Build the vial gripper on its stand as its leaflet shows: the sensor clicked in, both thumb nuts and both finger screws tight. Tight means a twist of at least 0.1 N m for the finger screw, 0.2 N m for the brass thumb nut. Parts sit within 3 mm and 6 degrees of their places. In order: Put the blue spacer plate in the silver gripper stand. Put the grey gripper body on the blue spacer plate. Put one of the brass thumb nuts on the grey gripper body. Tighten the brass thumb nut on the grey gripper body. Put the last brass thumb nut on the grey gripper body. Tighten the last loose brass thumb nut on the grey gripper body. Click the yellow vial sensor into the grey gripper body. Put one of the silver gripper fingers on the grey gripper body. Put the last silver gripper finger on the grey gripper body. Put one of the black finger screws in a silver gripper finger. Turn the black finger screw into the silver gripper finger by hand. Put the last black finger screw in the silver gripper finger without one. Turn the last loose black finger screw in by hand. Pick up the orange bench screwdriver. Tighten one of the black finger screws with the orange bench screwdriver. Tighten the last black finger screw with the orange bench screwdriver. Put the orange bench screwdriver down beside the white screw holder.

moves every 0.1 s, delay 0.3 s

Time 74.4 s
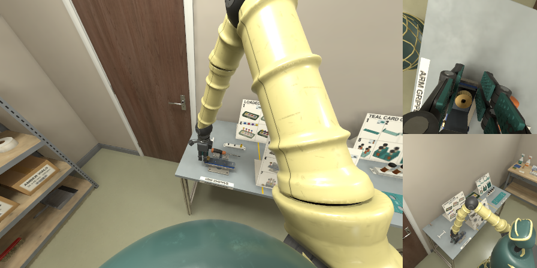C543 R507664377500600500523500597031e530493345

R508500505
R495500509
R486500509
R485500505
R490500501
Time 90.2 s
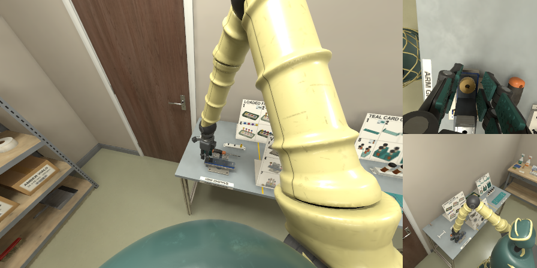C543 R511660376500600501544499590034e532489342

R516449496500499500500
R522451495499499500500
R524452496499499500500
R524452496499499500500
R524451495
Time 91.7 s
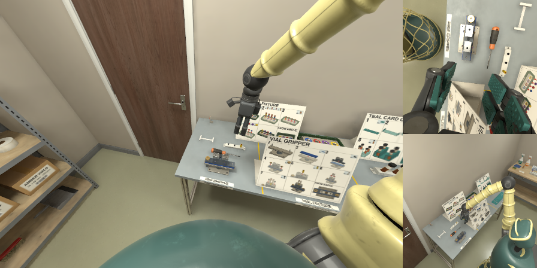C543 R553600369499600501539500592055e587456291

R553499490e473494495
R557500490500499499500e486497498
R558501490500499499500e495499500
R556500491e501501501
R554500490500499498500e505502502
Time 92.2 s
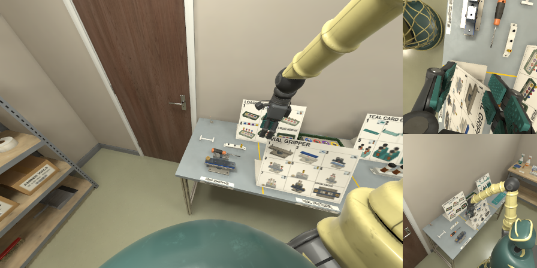C543 R580600364499600500536500593055e578452284

R554499490500498498500e509502503
R555500490e512503504
R556501490500499499500e514505504
R556501490e516506504
R555499490499499499500e518506505
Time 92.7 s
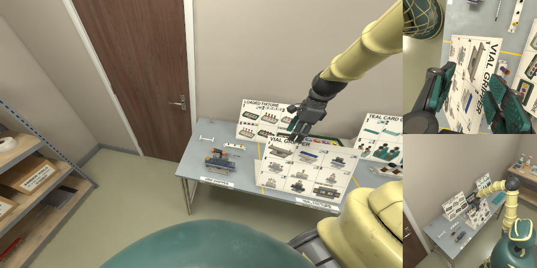C543 R610600358499600501534500594055e581452283

R555499490499498498500e518506506
R555500490e513507512
R555501490500499499500e505508520
R555500490500499499500e502510526
R554499490e502512528
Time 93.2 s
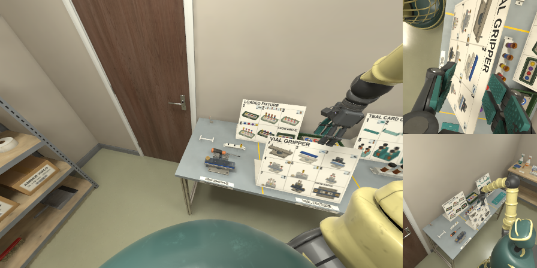C543 R639600353499600500532500595055e592455284

R555499490500499499500e504514531
R554500490500498499500e508516532
R554500490e518516521
R554500490499499498500e528515507
R554500489500499499500e535516499
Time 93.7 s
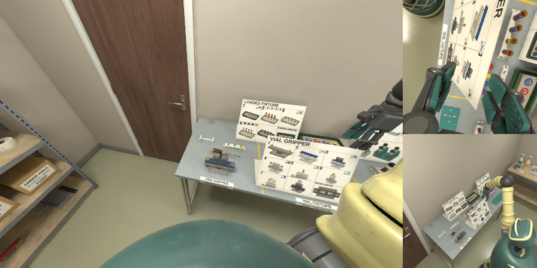C543 R665600349499600501530499595055e596461297

R552504489500498499500e537517498
R549514490e539521500
R538519493500499499500e533520501
R520512496
R505502499
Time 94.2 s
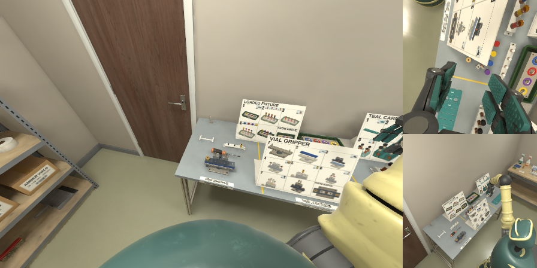C543 R697600343499600501527500596055e611470301

hold
hold
R495517497500499499500
R496539495
R498553496499499499500e535532515
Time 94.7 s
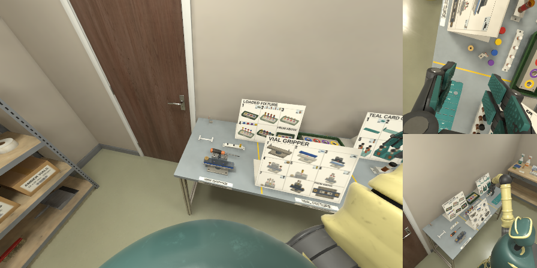C543 R706607340499600500526500596055e616475300

R500554499500499499500e535535516
R501558500500498500500e536538514
R503558500e535539512
R504554500e530535510
R504548501501499500500e525531508
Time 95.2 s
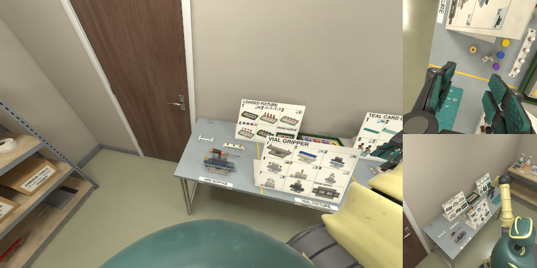C543 R706626339501600500525500597055e625483304

R503541500e519525506
R501530500e514519504
R498518500e509512502
R496509499e507509501
R494500499500500499500e505507501
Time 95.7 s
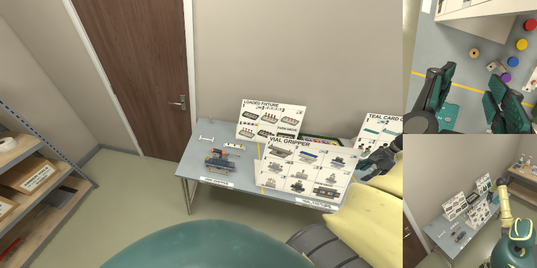C543 R709652340500600500523500597055e641499310

R493496498
hold
hold
R489505499500500499484
R486517501
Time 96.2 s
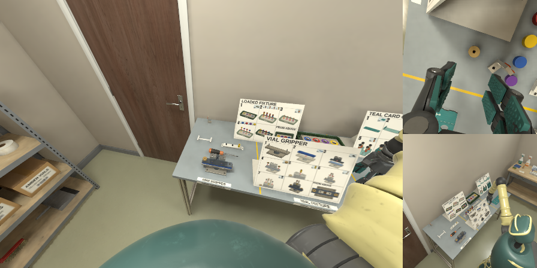C543 R704660339500600500523500597055e634500308

R485527502500500500500
R487530502
R490530502
R494529501
R497522502
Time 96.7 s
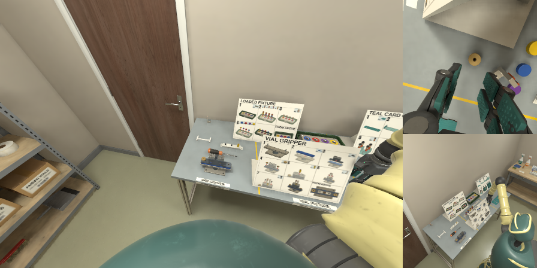C543 R696666338501600500523500597039e631501309

R499515501
R500507501
R500503500
hold
hold
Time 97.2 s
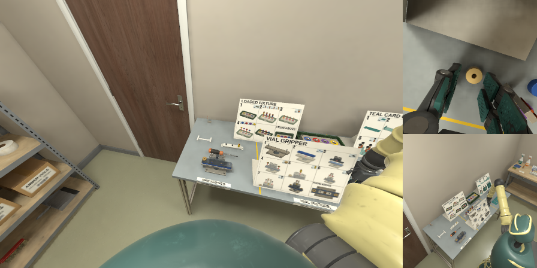C543 R696678339501600500523500597039e638511312

R498501501500500500496
hold
R499500500
hold
R499501500500500500465
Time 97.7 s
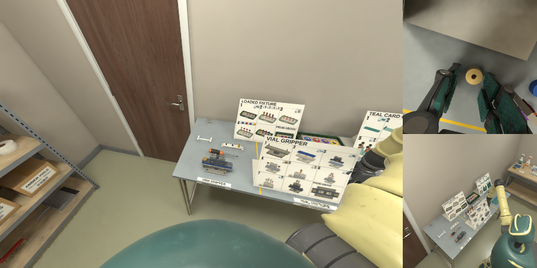C543 R696679339501600500523500597039e640512312

R499501500
hold
hold
hold
hold
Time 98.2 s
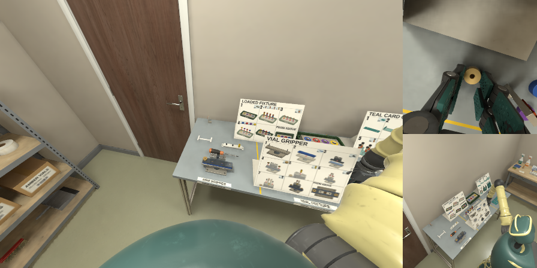C543 R697679339501600500523500597026e641512313

hold
hold
R498501500
hold
hold
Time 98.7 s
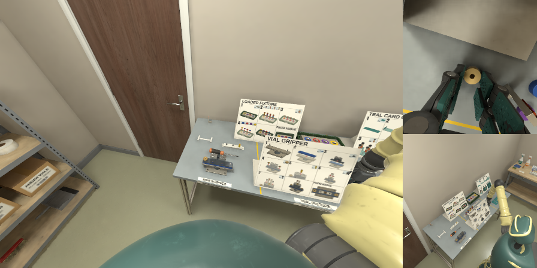C543 R698679340501600500523500597026e642512313

hold
R500491499e506509500
R502478499e502499497
R502462498e497488493
R500452496e493482491
R499445494e490479490
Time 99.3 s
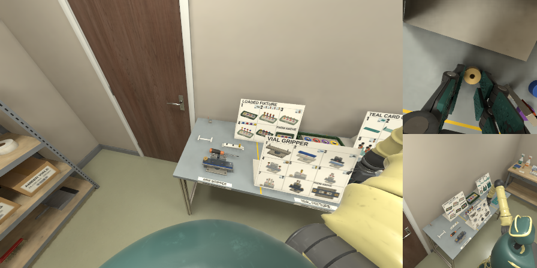C543 R698679340500600500523500597026e642512313

R497441493500500501500e488479490
R497439493
R497439493
R497440493
R495442494e491489493
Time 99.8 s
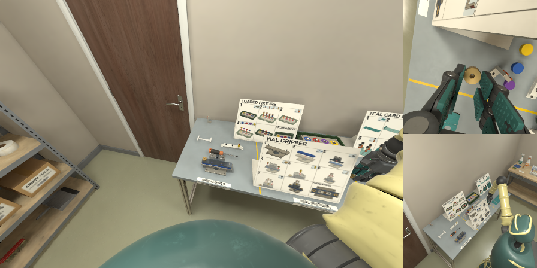C543 R697653337500600501523499597026e628493306

R487446495499499500500e489489495
R477453497499498500500e487489495
R465469499500497501500e489492498
R455486501500496501500
R451498504499496501500
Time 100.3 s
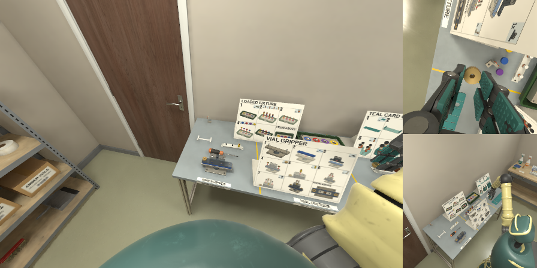C543 R695622333500600501523499597026e612474297

R452504506499496502500
R454507508500495502500e491498505
R456508509500495502500
R454507510500495502500
R447503511500495501500
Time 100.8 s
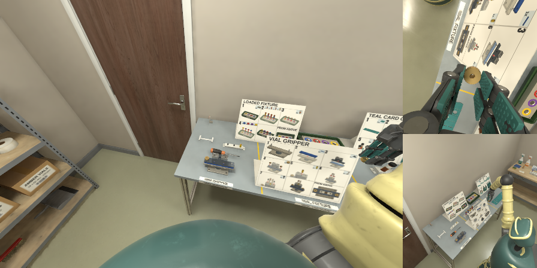C543 R677612335500600500516500599026e604465296

R440497510500495500500e466489500
R436495509500495500500e466490501
R435495510501494500500e469492501
R438496510501494501500e472494501
R441498511500495501500e475496500
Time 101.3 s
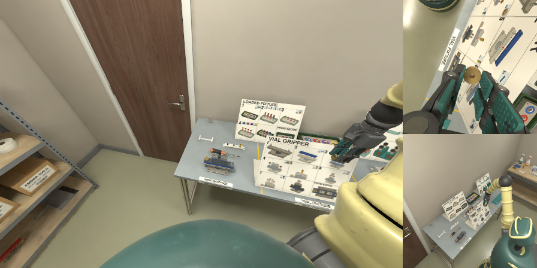C543 R648615340499600500507501600026e587460297

R445500512500495501500e474496499
R449502513500495502500e471496499
R446502513500495502500e470496499
R441501513501494501500e471498500
R440503514501494500500
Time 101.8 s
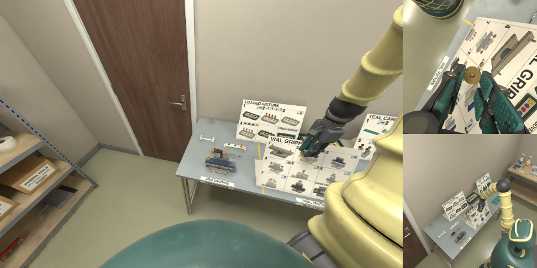C543 R619613346500600500496500600026e572456299

R443508517501493501500
R448513520500491501500
R451517522500491501500e482509518
R450520523501491501500e483512522
R450525522501490501500e487515527
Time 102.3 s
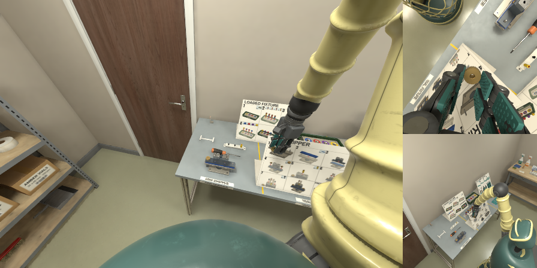C543 R592615353500600500487500599026e555456301

R456531519501490501500e492519532
R468541516501494501500e500525539
R480549511e507530545
R490550505e514531544
R497545502501500501500e518530539
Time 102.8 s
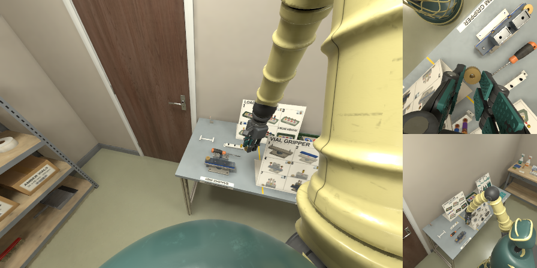C543 R563628365500600499468501595026e544464314

R500537500
R501529499
R500519499
R499512500
R499505500
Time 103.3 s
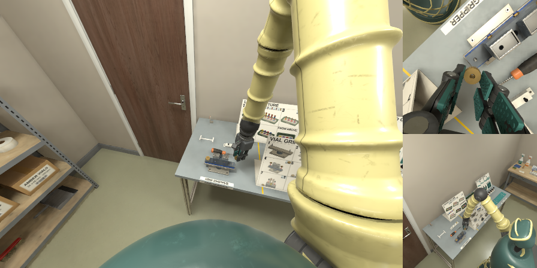C543 R557653368499600500466500594026e549479335

hold
hold
hold
hold
R501499500
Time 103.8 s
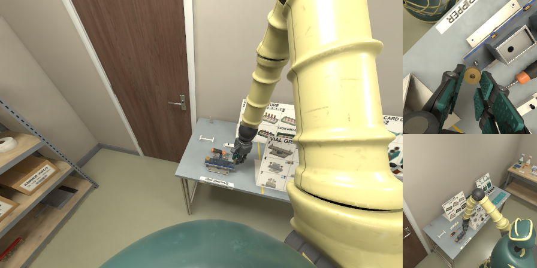C543 R557659368498600500466499594026e551484340

hold
hold
hold
R494499499500500499500
R488498498
R488498498500500499500
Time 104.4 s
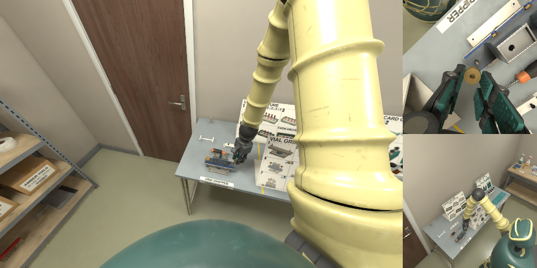C543 R557659368498600500466499594026e552484340

R492498499
R496499500
R499500500
hold
hold
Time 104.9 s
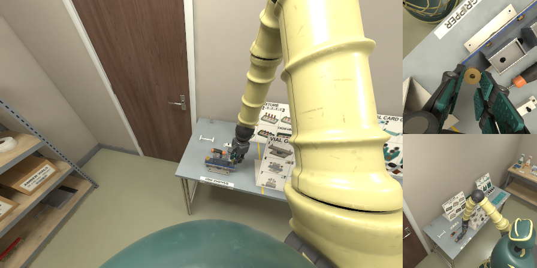C543 R554658367500600500466500594026e547483339

hold
hold
hold
R499502500500500499500
R499504500
R499505500
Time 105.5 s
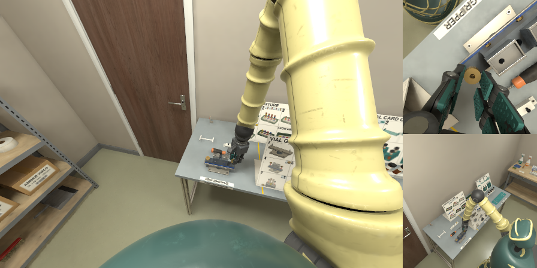C543 R553658367500600500466500594026e546483339

R500505500
R501505499
R500505499
R499503500
R499502500
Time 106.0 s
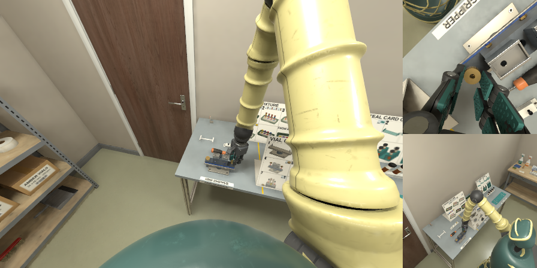C543 R553661367501600500466500594026e545485341

R500502500
R500502500
R500499500
hold
hold
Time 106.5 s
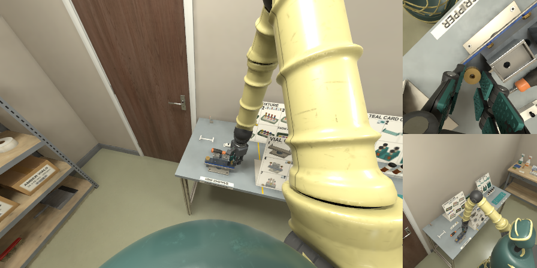C543 R553662367501600500466500594026e546487343

hold
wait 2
R500500499500509501500
R500500498500519501500
R500500497500526501500
R500500497500529500500
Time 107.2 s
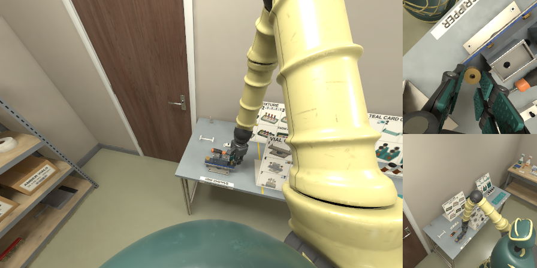C543 R553662367500600500468500595026e546487342

R500500497500528500500
R499500497500524500500
R499500499500514500500
R500500500500505500515
R500500500500501500505
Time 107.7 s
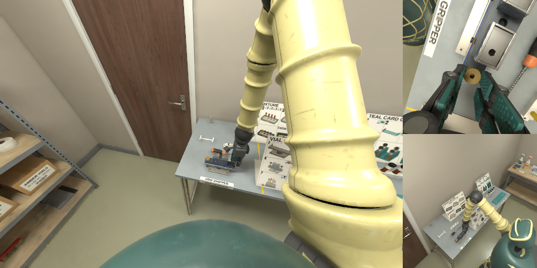C543 R553662366499600500516500599026e545487342

hold
hold
R499500499
R498504496
R499507493
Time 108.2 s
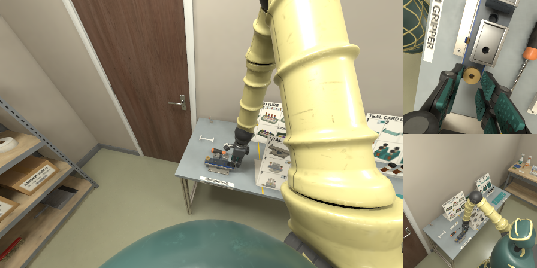C543 R553662365499600500524500597031e544487342

R507505494
R515503495
R512502501
R503500507
R490499510
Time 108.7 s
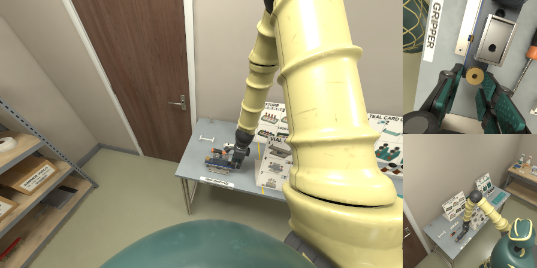C543 R554664364500600500524500597032e547488343

R481499508e473502499
R482499504501500499500
R489499498
R501500492
R513500490
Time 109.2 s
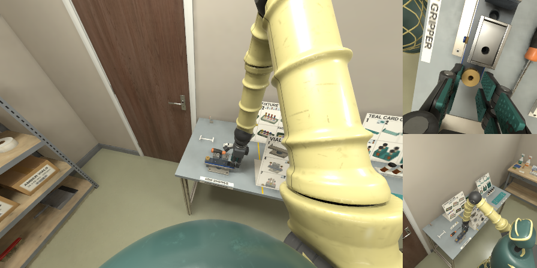C543 R552664367500600499523501597032e544489344

R518500493
R517500497
R507499504
R496499510
R486500509
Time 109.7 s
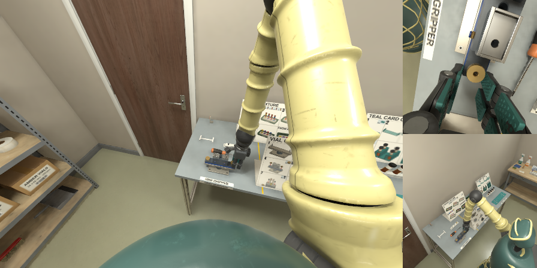C543 R555664364500600501524500597031e547488344

R481500507
R485499501
R494499494
R507500490
R516500491
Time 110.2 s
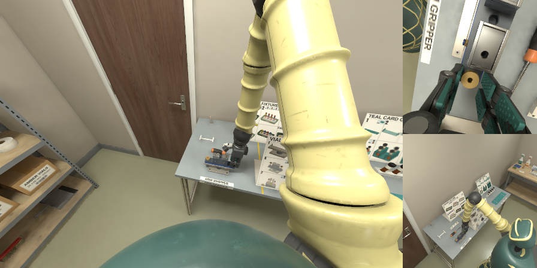C543 R551664367500600500523500597032e543489344

R518500495
R513500501
R501499507
R490499510
R482500507
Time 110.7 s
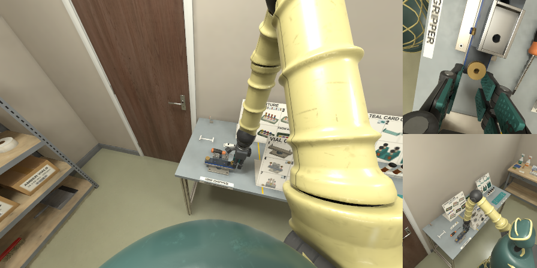C543 R556664364500600500524500597031e548488344

R481499504
R489499498
R501500491
R512500490
R519500493
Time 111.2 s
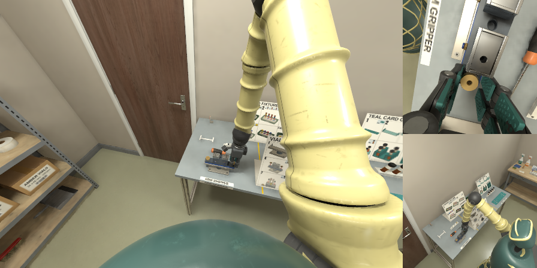C543 R551664366500600500523500597031e542489344

R516500498
R508499504e499502501
R495499509
R486500509
R486500505
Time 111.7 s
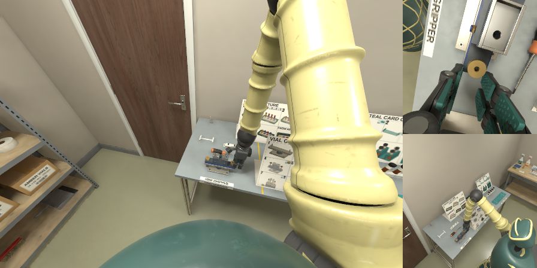C543 R556664364500600500524500597031e549488344

R490499500
hold
hold
R499500499
hold
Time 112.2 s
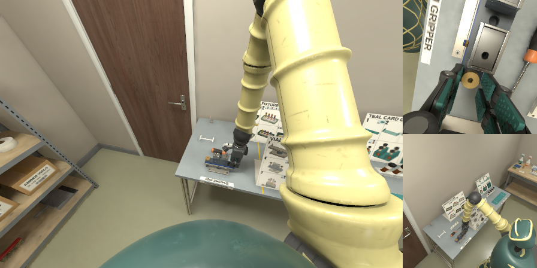C543 R552664366500600500523500597031e543489344

hold
hold
R501500495
R503499492
R510499493
R517499495
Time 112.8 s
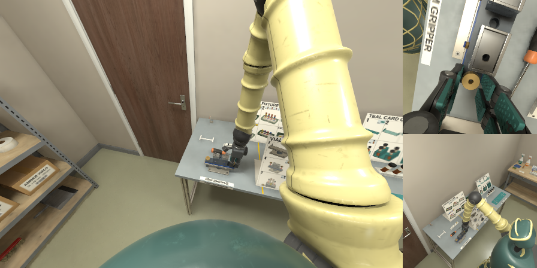C543 R552664366500600500524500597031e543488344

R513499501
R503499507
R490500510
R482500508
R482499504
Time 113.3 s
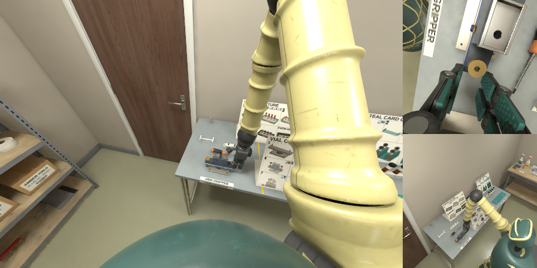C543 R557664364500600500524500597031e549488344

R488499498
R500499493
R511500490
R517500493
R517500497
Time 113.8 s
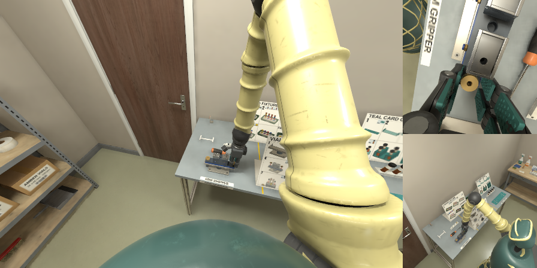C543 R551664366500600500523500597031e542488343

R509500503
R498499509
R487500509e477502500
R480500507
R483499502
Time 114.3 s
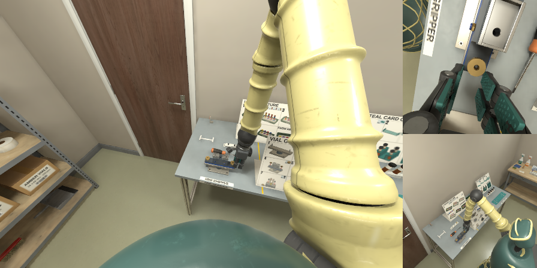C543 R557664365499600500524500597031e549488344

R492500496
R505500491
R515500490
R518499494
R515499499
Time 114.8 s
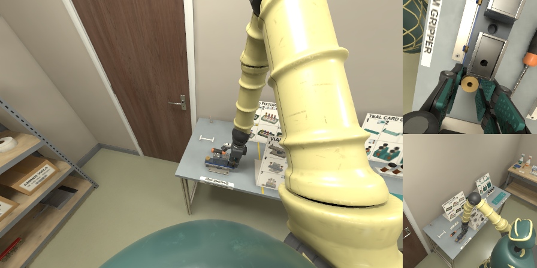C543 R551664366500600500523500597031e541488343

R504499506
R493500510
R484500508
R481500506
R487500500
